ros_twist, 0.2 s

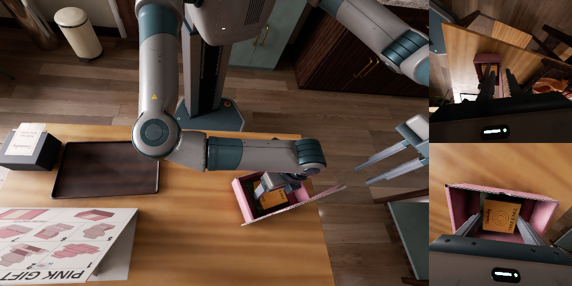R 662 -98 837, 10 -1 -99, 10 100 0, 94. L 730 77 1033, 4 -42 -90, 100 8 0, 30. Base. Camera 683 -393 1482, -36 26 -90, 40 91 11

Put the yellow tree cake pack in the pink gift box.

right_twist: {linear: {x: 0.002, y: -0.002, z: -0.013}, angular: {x: 0.00, y: 0.00, z: 0.00}}
right_gripper: {position: 0.090}
left_twist: {linear: {x: 0.000, y: 0.000, z: 0.000}, angular: {x: 0.00, y: 0.00, z: 0.00}}
left_gripper: {position: 0.030}
cmd_vel: {linear: {x: 0.000, y: 0.000}, angular: {z: 0.00}}
